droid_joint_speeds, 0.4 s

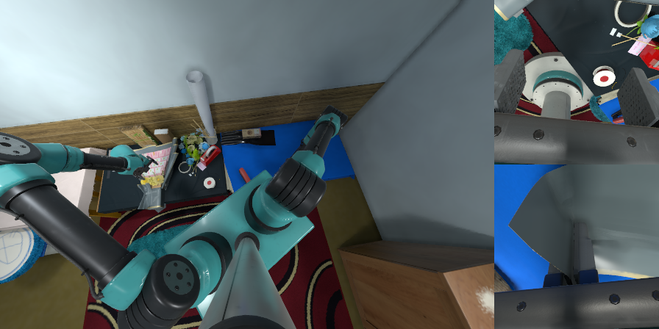R joints 74 88 110 -11 -56 57, 125 -505 18, 32 -23 -92, -75 53 -40, 2. L joints 7 64 112 -87 20 99, 593 216 299, 1 0 -100, 35 -94 0, 94. Camera 14 -34 1165, 29 -22 -93, -61 -79 0

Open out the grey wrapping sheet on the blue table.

[-0.19, -0.12, -0.24, 0.74, 0.91, -0.55, 1.00, 0.00, 0.00, 0.00, 0.00, 0.00, 0.00, 0.00]
